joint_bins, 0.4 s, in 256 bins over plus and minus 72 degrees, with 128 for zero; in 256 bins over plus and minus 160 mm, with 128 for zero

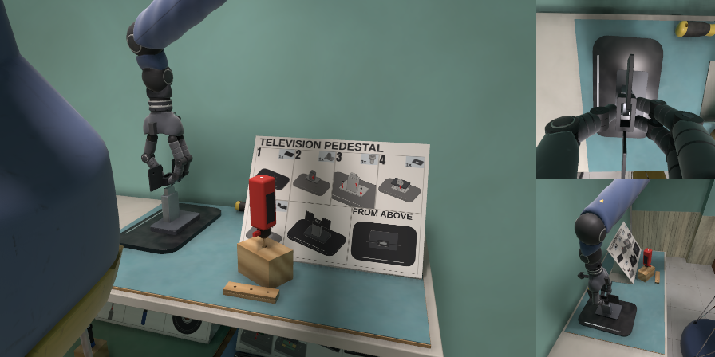R joints 98 4 -119 72 -66 16 -98, 879 74 981, 0 -1 -100, -23 -97 1, 22, tips 0 -22 176, 15 22 177, -15 22 177. Torso joints 829. Base. Camera -116 -339 1290, 95 13 -29, 13 -99 -1

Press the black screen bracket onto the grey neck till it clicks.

127 128 128 129 129 127 129 12 128 128 128 128 128 128 128 128 128 128 128 128 128
